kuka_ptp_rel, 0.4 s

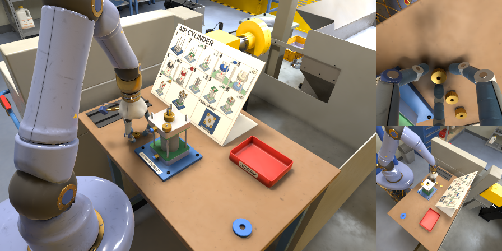R joints -22 27 10 117 -8 36 8, 408 204 15, 0 0 -100, 87 49 0, 40, tips 0 -28 146, 24 13 146, -25 14 146. Torso joints 514. Base. Camera 1 -407 646, 57 52 -64, 69 -72 3

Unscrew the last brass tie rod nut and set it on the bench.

PTP_REL {A1 0.18, A2 -1.38, A3 0.21, A4 -0.28, A5 0.51, A6 1.64, A7 0.08}
GRIP(41.4)
